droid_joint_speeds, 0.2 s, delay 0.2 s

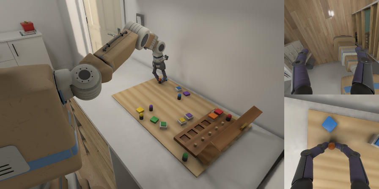R joints -54 128 -9 53 -30 44 -97, 354 -737 35, 6 -16 -98, -93 -35 0, 14, tips 0 -15 145, 0 15 146. L joints 143 10 -146 69 -74 62 -138, 454 279 250, 0 0 -100, 0 -100 0, 126, tips 0 75 146, 0 -74 147. Torso joints 466. Base. Camera -452 -269 577, 75 -32 -58, -40 -92 -1

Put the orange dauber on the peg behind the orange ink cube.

[0.90, -0.12, -0.46, 0.50, -0.44, -0.23, -0.02, 1.00, 0.000, 0.000, 0.000, 0.000, 0.000, 0.000, 0.00, 0.00, 0.00, 0.00, 0.00, 0.00, 0.00, 0.00, 0.000, 0.000, 0.000, 0.000, 0.000, 0.000, 0.000, 0.000, 0.000, 0.00]
